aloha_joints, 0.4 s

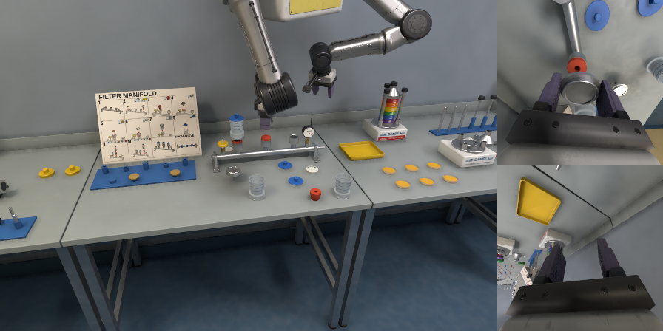R joints -57 23 -38 135 -42 -92 123, -10 -209 280, 9 -41 -91, 98 21 0, 53. L joints -33 3 -43 111 -20 -85 76, 95 15 180, 0 0 -100, -58 82 0, 57. Torso joints 683. Base. Camera -734 921 732, 61 -59 -52, -70 -71 -1
[-0.568, 0.051, -0.742, 1.942, -0.342, -1.479, 1.324, 0.61, -1.002, 0.399, -0.666, 2.365, -0.740, -1.605, 2.154, 0.57, 0.683, 0.000, 0.000, 0.000]

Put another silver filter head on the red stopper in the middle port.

[-0.549, 0.037, -0.738, 1.904, -0.337, -1.462, 1.325, 0.50, -1.002, 0.400, -0.666, 2.365, -0.739, -1.605, 2.154, 0.57, 0.683, 0.000, 0.000, 0.000]
